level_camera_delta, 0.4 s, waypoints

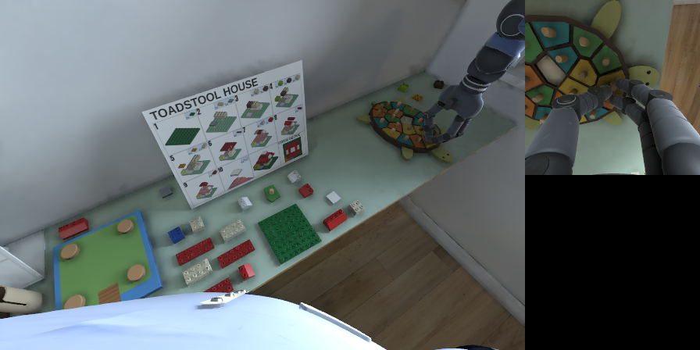R 568 557 555, 0 100 -1, 40 -1 -92, 0, tips 0 -12 177, 15 14 179, -15 5 176. Base. Camera 612, 0 82 58, 100 1 0

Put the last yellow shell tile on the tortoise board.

R500502499t500507497i500490496m500501500 B500500500
